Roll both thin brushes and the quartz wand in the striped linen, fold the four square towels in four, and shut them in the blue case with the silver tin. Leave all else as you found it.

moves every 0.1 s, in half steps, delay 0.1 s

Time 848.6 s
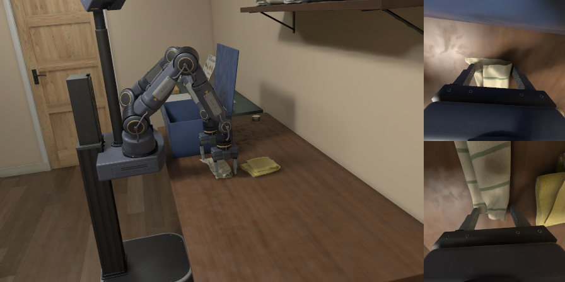C520 R503675629500600500598500522072e472545616 L489674681500600500598500521086e455551709

R499502502 L498502500
R498502500 L498504500
R498502500 L499504502
R498502500 L499502502
R499502502500500498497 L499502502500500498496
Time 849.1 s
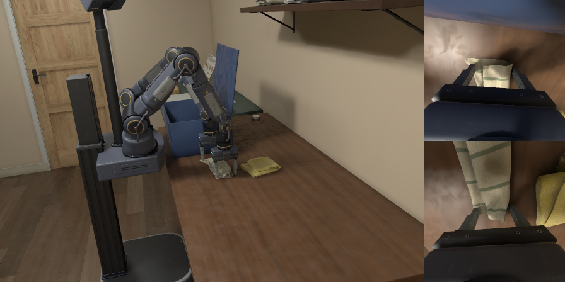C520 R503675629500600500598500522072e473545616 L489675681500600500598500521086e455551709

R498502500 L498504500
R496502501500500500500
R496502501500500500507 L498502500500500500506
R499502502500500500505 L498502500500500500495
R499502502 L499504502
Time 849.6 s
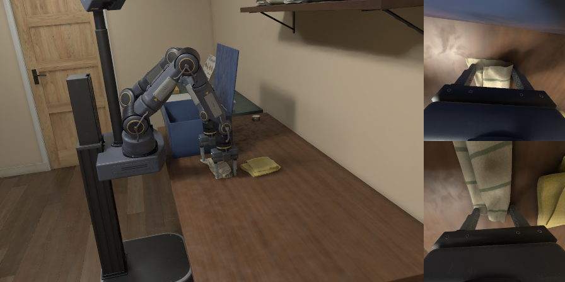C520 R503676629500600500598500522069e473546616 L489676681500600500598500521082e455552708

L499504502
hold
hold
L499502502
R500502502501500498496 L499502502500500498496
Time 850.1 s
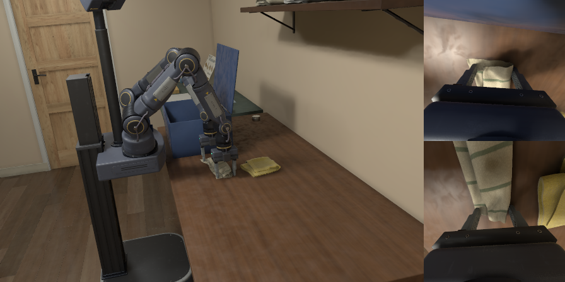C520 R503676629500600500597500522065e474546617 L489676681500600500598500521077e456552709

hold
hold
R500500502
R500500502500500498496 L499500502500500500495
hold
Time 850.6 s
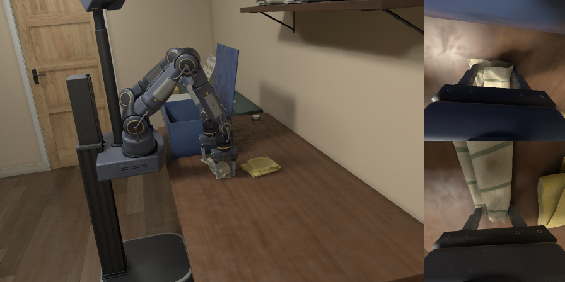C520 R503676629500600500597500522061e474546616 L489676681500600500598500521073e456552709

L500502500
R498502500
R498502500500500498497 L498502500501500498496
R500502500500500500497
hold
